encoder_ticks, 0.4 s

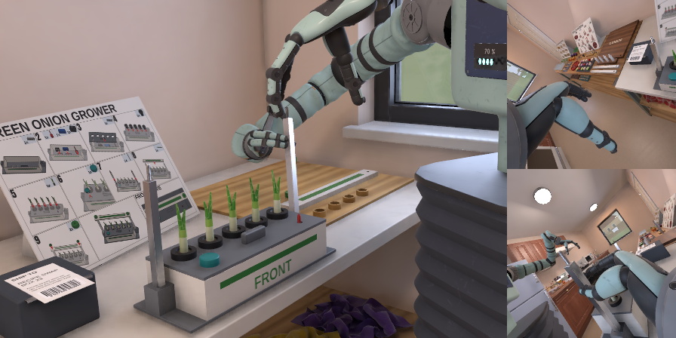R joints -3 70 -25 84 -36 100 106, 286 -341 189, -43 91 0, 88 41 25, 9, tips 13 26 105, 20 48 106, 7 48 105. L joints 71 48 -43 119 103 -131 119, 457 114 335, 0 0 -100, -100 0 0, 81, tips 13 10 103, 18 -89 104, 3 -90 105. Torso joints 358. Base. Camera 753 667 421, -36 -90 -25, -92 38 -5
2016,2845,1769,3007,1637,3184,3259,9,13,26,105,20,48,106,7,48,105,2860,2592,1559,3402,3225,555,3398,81,13,10,103,18,-89,104,3,-90,105,358,0,0,2048

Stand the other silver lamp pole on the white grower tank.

2012,2894,1769,3071,1650,3078,3332,1,14,46,99,19,42,104,5,38,100,2860,2592,1559,3402,3225,555,3398,81,13,10,103,18,-89,104,3,-90,105,358,0,0,2048
